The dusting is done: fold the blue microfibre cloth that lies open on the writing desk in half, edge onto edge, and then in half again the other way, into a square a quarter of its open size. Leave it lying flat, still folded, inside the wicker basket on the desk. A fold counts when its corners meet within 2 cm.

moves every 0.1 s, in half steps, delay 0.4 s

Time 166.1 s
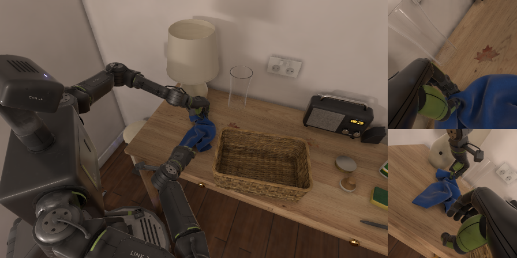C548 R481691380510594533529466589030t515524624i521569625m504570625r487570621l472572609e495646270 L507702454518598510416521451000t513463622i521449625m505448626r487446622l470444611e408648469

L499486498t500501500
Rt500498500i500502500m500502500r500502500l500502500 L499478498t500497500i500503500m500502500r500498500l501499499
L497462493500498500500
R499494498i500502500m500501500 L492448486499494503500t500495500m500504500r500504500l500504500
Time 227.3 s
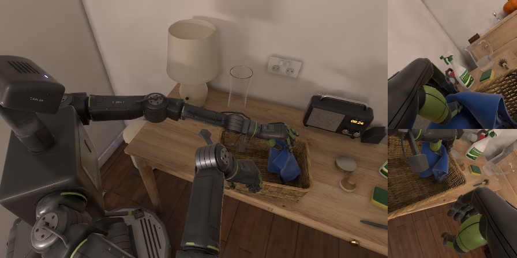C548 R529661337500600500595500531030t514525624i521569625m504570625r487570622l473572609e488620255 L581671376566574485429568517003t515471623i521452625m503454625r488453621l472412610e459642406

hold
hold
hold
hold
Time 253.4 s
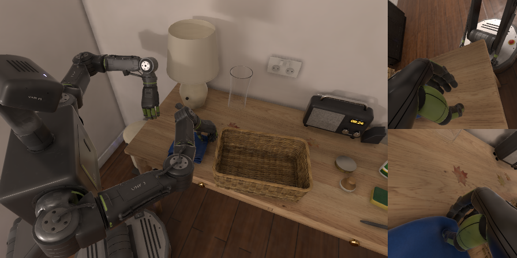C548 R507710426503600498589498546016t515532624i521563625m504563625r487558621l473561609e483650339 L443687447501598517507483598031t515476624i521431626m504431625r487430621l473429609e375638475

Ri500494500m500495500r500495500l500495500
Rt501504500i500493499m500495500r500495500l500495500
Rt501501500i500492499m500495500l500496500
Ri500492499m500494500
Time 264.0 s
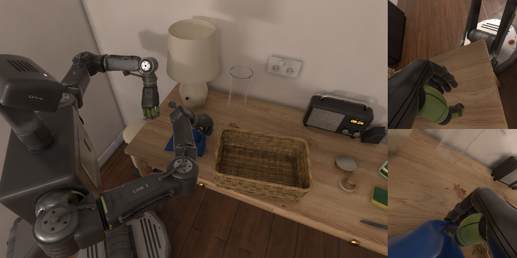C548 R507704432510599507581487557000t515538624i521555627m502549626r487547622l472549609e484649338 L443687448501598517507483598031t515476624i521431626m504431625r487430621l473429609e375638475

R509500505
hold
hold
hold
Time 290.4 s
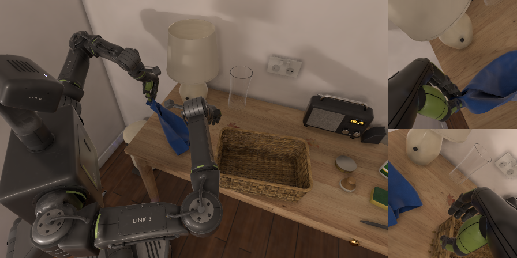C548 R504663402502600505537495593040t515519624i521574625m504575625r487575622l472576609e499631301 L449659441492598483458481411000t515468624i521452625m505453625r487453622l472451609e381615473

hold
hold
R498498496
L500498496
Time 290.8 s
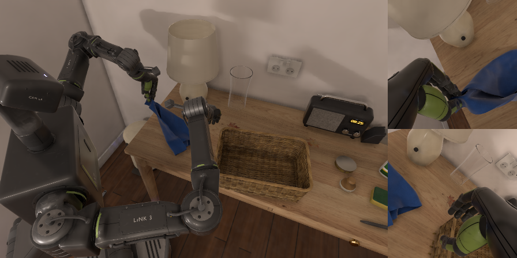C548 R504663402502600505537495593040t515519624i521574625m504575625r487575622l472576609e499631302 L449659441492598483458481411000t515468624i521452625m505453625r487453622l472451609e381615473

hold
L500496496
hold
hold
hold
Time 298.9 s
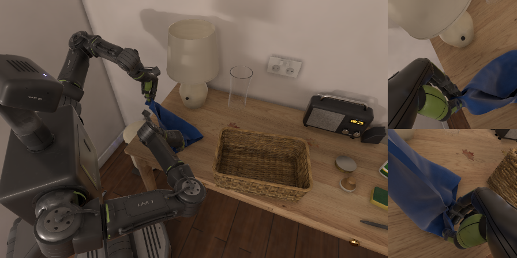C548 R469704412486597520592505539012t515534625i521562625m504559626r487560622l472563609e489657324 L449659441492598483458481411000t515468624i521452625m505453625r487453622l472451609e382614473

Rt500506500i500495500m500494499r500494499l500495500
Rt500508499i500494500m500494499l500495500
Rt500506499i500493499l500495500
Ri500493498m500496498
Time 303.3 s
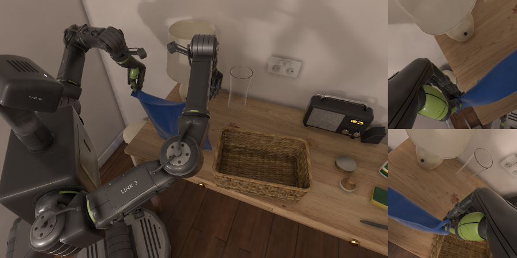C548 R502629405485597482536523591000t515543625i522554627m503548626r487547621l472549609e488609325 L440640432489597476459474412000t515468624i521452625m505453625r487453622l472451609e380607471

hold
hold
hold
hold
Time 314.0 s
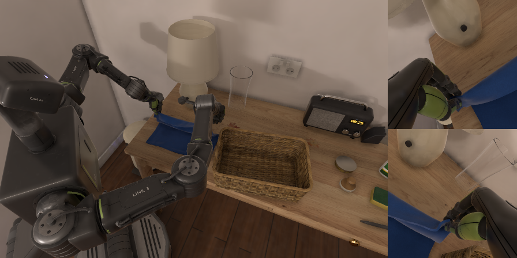C548 R514682430503600508536491593000t515544625i523554627m503548626r487547621l472549609e491635328 L452691457501600503458503409000t515466624i521451625m504453626r487453622l472451609e378628475

R513498534518500496500 L510496522514500492500e502504499
R508500518512500497500 L506496513509500496500
R501496502505500498500 L500496500
R495500485496500502500 L494498487498500501500
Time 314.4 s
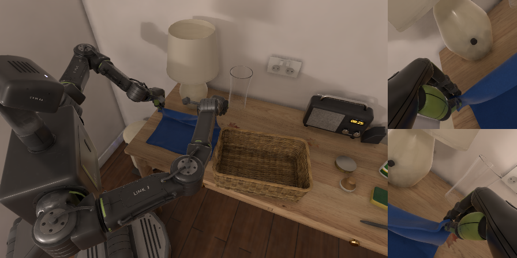C548 R519681442506596528535472589000t515544625i523554627m503548626r487547621l472549609e488641333 L455690464508598518459520411000t515466624i521450625m504453626r487453622l472451609e379629475

R490500472490500502500 L491498475495500502500
R484502463486500502500 L489498470491500504500
R481502458479502503500 L487500466485500506500
R482504453475502502500 L487502464484500507500
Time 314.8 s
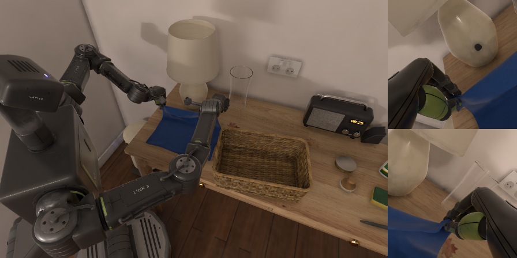C548 R519682443507595530535470589000t515544625i523554627m503548626r487547621l472549609e488642334 L455690465509598520459522412000t515466624i521450625m504452626r487453622l472451609e379629475

R479506452472502501500 L487506464482500508500
R479510452472500501500 L487510466480500509500
R482514455471500500500 L490512467480500509500
R483518457468500497500 L490514467480500509500
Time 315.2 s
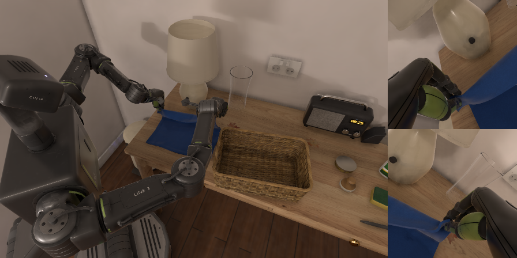C548 R516683435506598517536482591000t515544625i523554627m503548626r487547621l472549609e491638330 L453691459506599511458513410000t515466624i521450625m504453626r487453622l472451609e379629475

R485518461470498496500 L491514469481500511500
R487520466474498496500 L491514474482500508500
R491516475481500497500 L494510481487500506500
R493510484488500499500 L496508486491500504500
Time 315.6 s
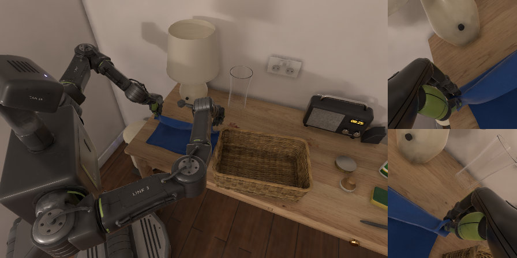C548 R512687425506600496537502593000t515544625i523554627m503548626r487547621l472549609e491634329 L451694451499600497458496409000t515466624i521450625m504453626r487453622l472451609e380629475

R496504491493500499500
R498500495
hold
hold
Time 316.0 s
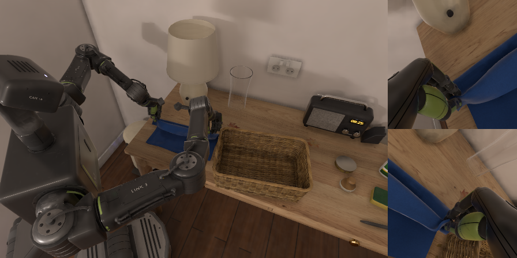C548 R511691419508598481536514592000t515544625i523554627m503548626r487547621l472549609e490633330 L449697447494599486459485410000t515466624i521451625m504453626r487453622l472451609e380629475

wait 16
R499502494 L498500495
R498508490497498499500 L495504489498500501500
R497514484495498498500e502512499 L495508483496500502500
R496518480492500497500e504516498 L493512479495500502500e509494500
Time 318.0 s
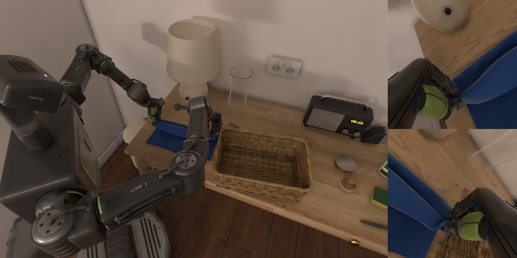C548 R510691419509598480536516592000t515544625i523554627m503548626r487547621l472549609e490633330 L449697447494599486459484410000t515466624i521450625m504453626r487453622l472451609e380629475

R496524476492500497500 L494514476495500502500e513498499
R495528474491498495500 L496514476495500502500e512500501
R495532469491498495500t504535481i496477489m503489494 L494516476495500502500
R496526471494498496500t503527487i497481492m502491495 L495514478496500502500
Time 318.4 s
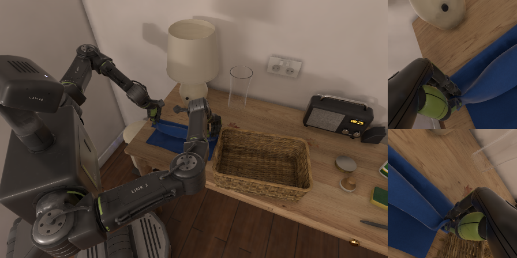C548 R510694416510597476536518591000t515544625i523554627m503548626r487547621l472549609e491635329 L448699444492598483459482411000t515466624i521451625m504453626r487453622l472451609e382629475

R494528472495500498500t502521492i497485495m503493497 L494514481
R494520476497500497500i498485494 L497508484
R495514483497500497500 L497506488
R497510488t502522491 L496504491
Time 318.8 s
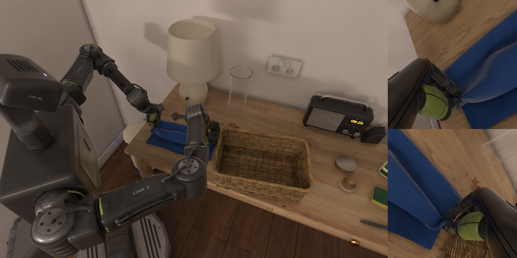C548 R509701410514595471535523591000t515544625i522555627m502548626r487547621l473549609e492637327 L447703439491598480459478411000t515466624i521451625m504453626r487453622l472451609e385629475

Rt502524490i498485494
Ri497484494
Rt502526489m501492495
Rt502527489i497483493
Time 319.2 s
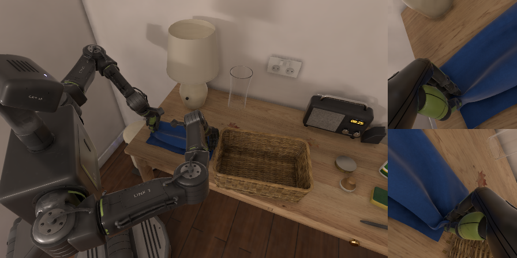C548 R509705406515594469536524590000t516542626i522554627m504548627r487547621l472549609e493638325 L446705437491597480459478411000t515466624i521451625m504453626r487453622l472451609e387630475

Rt502527488
Rt502528488i499482493
Rt502529487m500491495
hold
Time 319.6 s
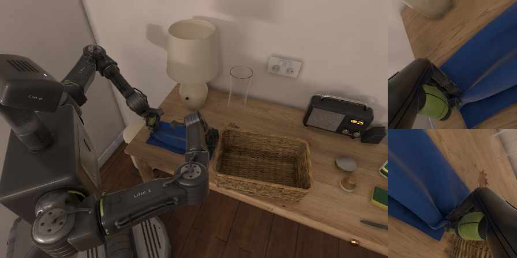C548 R509705406515594469536524590000t515543625i521554627m505548626r487547621l472549609e493638325 L446705437491597480459478412000t515466624i521451625m504453626r487453622l472451609e387630475

Rt500529487 L499498498
Rt500530486
hold
Rt500531485i491482492m499489494
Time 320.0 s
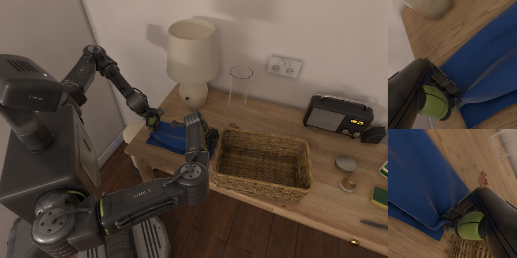C548 R509705406515594469536524590000t518543625i528553627m506549627r487547621l472549609e493638325 L447705437491597480459478412000t515466624i521450625m504453626r487453622l472451609e387630475

Rt500532485
hold
Rt503531485
Rt503532484i490482492
hold
Rt503533483m503490494
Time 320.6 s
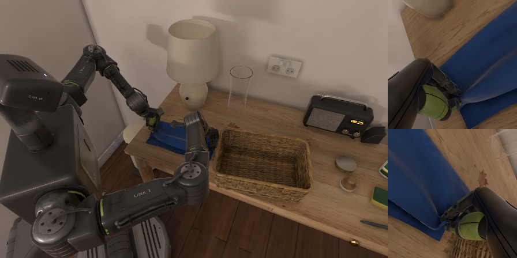C548 R509705407515594469536524590000t516545625i529552626m502548626r487547621l472549609e493638325 L446705437491597480459478412000t515466624i521450625m504453626r487453622l472451609e387630475

Ri494478490
Rt505533483
hold
Rt505534482i496476489m504488494
R498504496502500499500i496475489 L499504498502500499500
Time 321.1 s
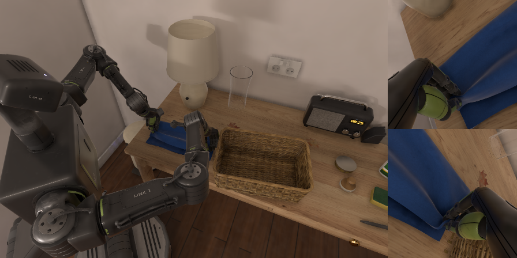C548 R509705407515594469536524590000t514547624i523555627m502549626r487547621l472549609e493638325 L446705437491597480459478412000t515466624i521450625m504453626r487453622l472451609e387630475

R498508495t506535481 L498510496
R498512495504500498500t506536480i496474488m504487493 L500512496505500498500
R498514495t506537479i495473488 L501512497507500497500
R496512495504500498500t506538478 L499510498507500497500
R497506499t506539478i495472487 L499508498505500498500
R499502498t506540477m504487493 L499504498504500498500
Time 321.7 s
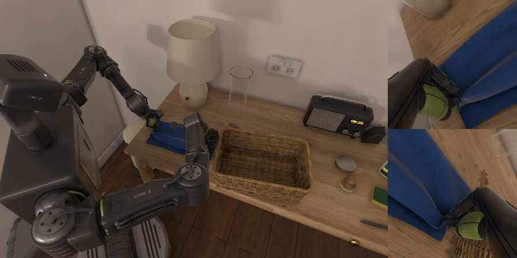C548 R508707406516594470536523590000t514546624i523555627m502549626r487547621l472549609e493639324 L447707437492598482459480411000t515466624i521450625m504453626r487453622l472451609e389631475

R499500498t506541476
Rt507542475i495471486m504486492
hold
Rt507541476
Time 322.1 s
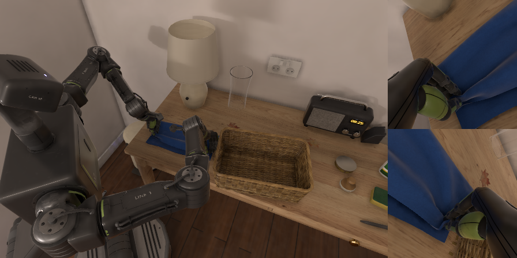C548 R508709406517594472536521591000t514546625i523555627m502549626r487547621l472549609e493640323 L447709437494599485459484410000t515466624i521450625m504453626r487453622l472451609e391632475

Rt505530484i496480491m503493495r500504501l499504501 Lt504469486i498517492m501506495r500496501l499496501
Rt502503496i498498497m502507498r500512501l499514501 Lt501489496i499499498m500491500r500489501l498487501
Rt500481500i498511499m501519500r500516501l500520500 Lt500506500i500485500m500479502r500479502l500481500
Rt499476500i496512498m501515499r500517500 Lt500509501i500483501m500484500r500485499l500486500
Rt500475500i497514498m501515499l501508499 Lt500512502i500484499m500487499r500490499l501493499
Rt500489500i498512499m500506500r500507499l501504499 Lt500507501i500493499m500496498l501496499
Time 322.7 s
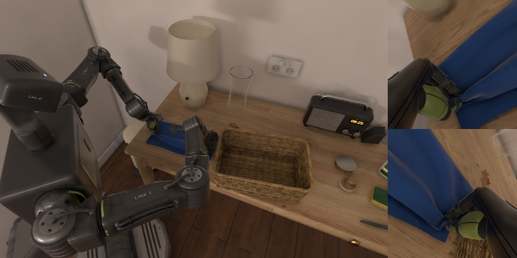C548 R508709406516594471536521591000t516547624i525556627m504552626r487552622l471554610e493640323 L447709437494599486459484410001t515465623i521449626m504450626r487449622l471446610e391632475

Rt500498500i499509499m500502500 Lt500502500i500499499
Ri499506500l500502500 Lt500499500m500501500
hold
Rt500501500i500502501 Lt500496499i500499500m500499500r500504500l500503500
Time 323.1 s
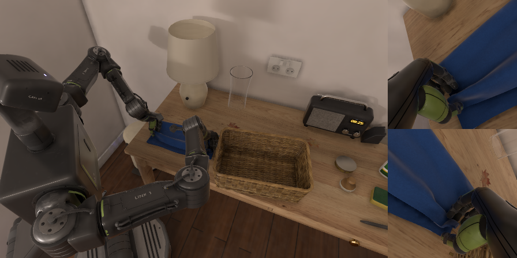C548 R508709406516594471536521591033t515522624i520570624m504571625r487568622l472570609e493640323 L447709437494599486459484410028t515474624i521431625m504432625r487433622l472432609e391632475

Ri501500501 L498496496t500492499i500502500m500501500l500504500
R499496498i501499501 Lt501490498i500503500
R499494498i501499501 L499494498
R497492499i501499501 L499490498t500497500m500502500r500502500l500502500
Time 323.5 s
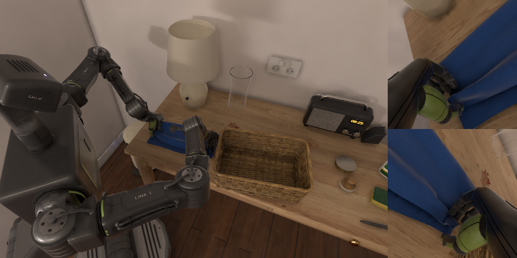C548 R508709406516594472536521591033t515524624i519574624m504570625r487570621l473572609e493640323 L447709437494599486459484410026t515473624i521432625m504433625r487433622l472431609e391632475

R497488497i501498501 L499486498t500501501
R495482498i501498501 L499482498t499510502i500498501m500499501r500496500l500496500
R492474497i500498500 L498476496498500501500m500498500
R488464497501500502500 L499466494496500502500
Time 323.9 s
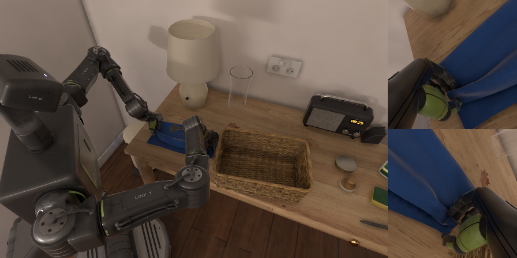C548 R508708406516594471536521591032t515524624i521572625m504570625r487570621l473572609e493640323 L447708437494599486459484410015t516464623i521435625m504434625r487436622l472434609e391632475

R482450495504500505500 L502452490496500502500
R478442494506502508500 L504444485496500502500e501470497
R477440493509502509500 L508442483496500502500e508470494
R479446492509502509500 L510446483
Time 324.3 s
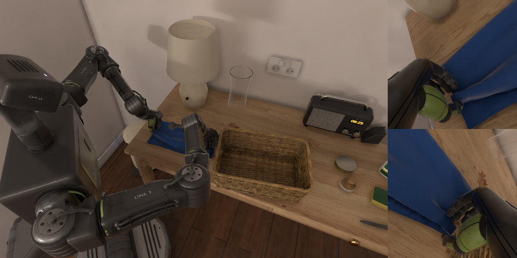C548 R507703406516595472536521591031t515524624i521570626m504570625r487570621l473572609e494637323 L447704436493599484459483411025t515473625i521433626m504433625r487433622l472431609e389630475

R485458496506502508500 L511458484498500501500
R489472496503502507500 L509470490
R494484496 L504484494498500501500
hold
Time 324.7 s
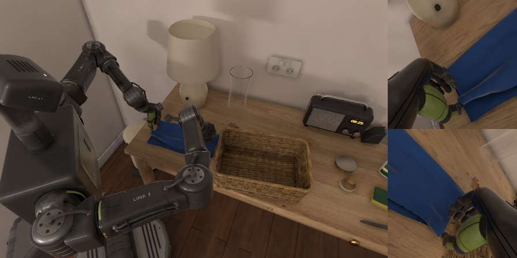C548 R502691405510597477536518592031t515524624i521570626m504570625r487570621l473572609e495632318 L448692433492598482459480411026t515474625i521433626m504433625r487432622l472430609e390624474

hold
hold
L497510499502500499500t500508500i500492500m500492501r500492500l500492500
L496524502505500498500
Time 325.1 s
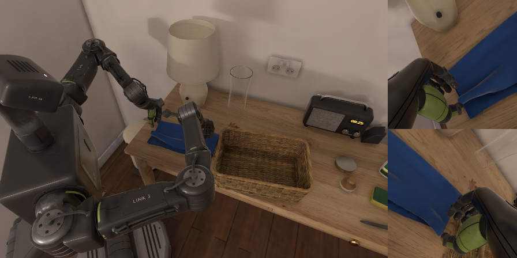C548 R500688405506597478536518591031t515524624i521570626m504570625r487570621l473572609e496630317 L450688432492598481459479411026t515474625i521433626m504433625r487432622l472430609e391623474

L496538502507500497500m500494500
L495546502507500497500
L495548502509500496500
L495546504509500496500
L499538503507500497500e513512501
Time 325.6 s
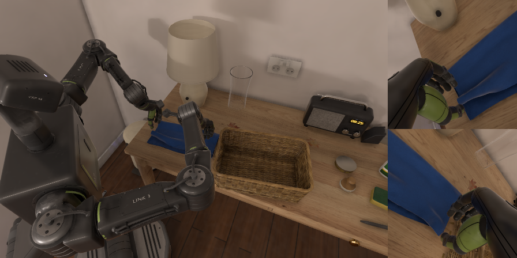C548 R500688405506597478536518591031t515524624i521570626m504570625r487570621l473572609e496630317 L449692433493598483459482411040t515480625i521426626m504426626r487425622l472423609e392625474

L502526504505500498500
L504512509
L505504515
L506500519
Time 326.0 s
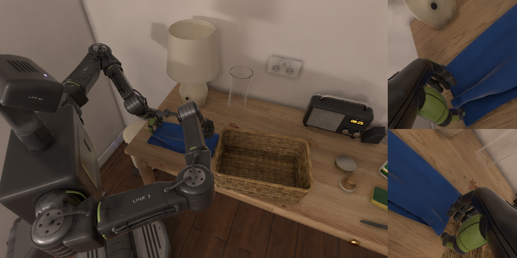C548 R500688405506597478536518591031t515524624i521570626m504570625r487570621l473572609e496630317 L449703434495599489458488410042t515482625i521425626m504425625r487424622l472423609e395629474

L510498522
L509498520
R499498498 L506498515
L503498507
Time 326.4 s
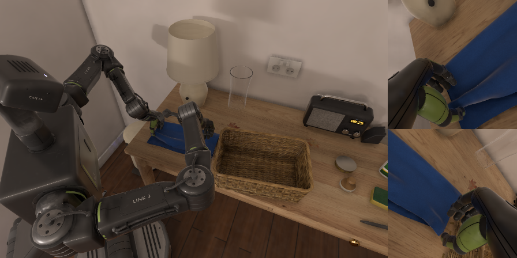C548 R500688405506597478536518592031t515524624i521570626m504570625r487570621l473572609e496630317 L450706437496599490458490410042t515482625i521425626m504425625r487424622l472423609e394630474

hold
hold
L499498498
L499494498
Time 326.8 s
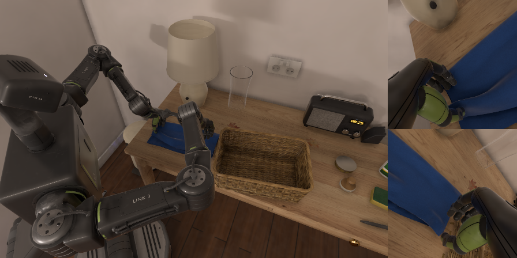C548 R500688405506597478536518591031t515524624i521570626m504570625r487570621l473572609e496630317 L452706441496599491458490410042t515482625i521425626m504425625r487424622l472423609e392630474

L501478502498500501500
L502460504495500502500
L498450496493500503500
L495452489493500503500
L495464485495500502500
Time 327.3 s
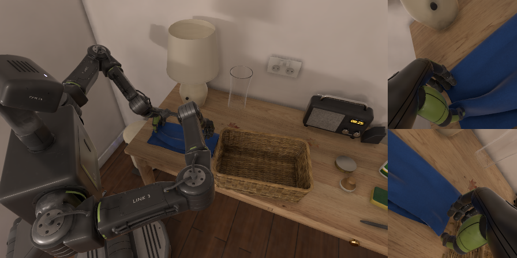C548 R500688405506597478536518591031t515524624i521570626m504570625r487570621l473572609e496630317 L452704442496599490458489410042t515482625i521425626m504425625r487424622l472423609e391629475

L496478486496500502500e501486497
L496488491
L498494496
hold
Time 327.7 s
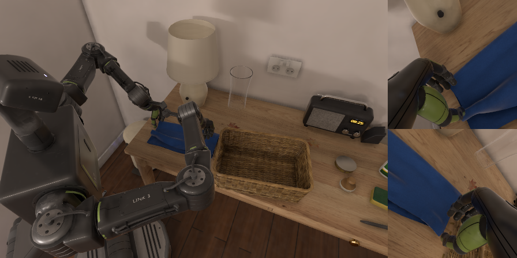C548 R500688405506597478536518592031t515524624i521570626m504570625r487570621l473572609e496630317 L451695440494599485459483410042t515482625i521425626m504425625r487424622l472423609e388627475

hold
R499490494503502501500 L495504489t500494500i500507500m500505500r500506500l500506500
R501480488506506504500 L490510478
R505468482509510505500 L487520471t500494500i500507499m500505500r500506500l500506500
R506462478511512506500 L487528471t500495500i500505499m500505500r500505500l500505500
